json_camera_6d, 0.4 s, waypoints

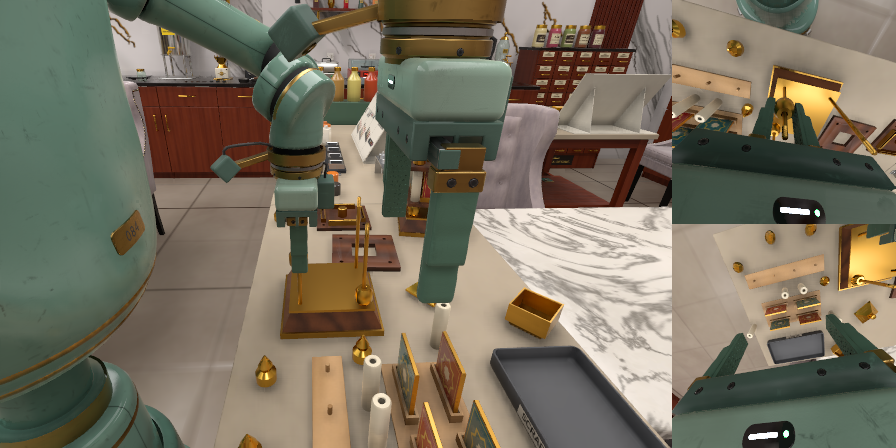R 56 8 275, -2 90 44, -7 -44 89, 110. L -49 45 506, -2 90 45, -7 -45 89, 25. Base. Camera 386, 2 -90 -44
{"right": {"position": [0.056, 0.008, 0.275], "rotation": [-0.998, 0.015, -0.068, -0.068, -0.444, 0.893], "gripper": 0.110}, "left": {"position": [-0.049, 0.045, 0.506], "rotation": [-0.998, 0.017, -0.067, -0.068, -0.445, 0.893], "gripper": 0.025}, "base": [0.000, 0.000, 0.000]}

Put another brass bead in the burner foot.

{"right": {"position": [0.056, 0.008, 0.275], "rotation": [-0.998, 0.015, -0.068, -0.068, -0.445, 0.893], "gripper": 0.110}, "left": {"position": [-0.051, 0.054, 0.509], "rotation": [-0.998, 0.014, -0.069, -0.068, -0.442, 0.894], "gripper": 0.019}, "base": [0.000, 0.000, 0.000]}
